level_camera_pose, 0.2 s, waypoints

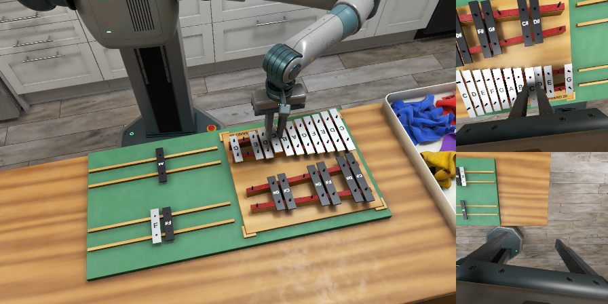R -658 586 577, 0 100 0, -100 0 -6, 128. L 104 833 642, 0 100 0, -98 0 -19, 21. Base. Camera 1727, -3 82 57, 100 3 0
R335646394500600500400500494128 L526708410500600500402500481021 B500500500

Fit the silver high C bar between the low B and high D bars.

L528710411500600500402500480000
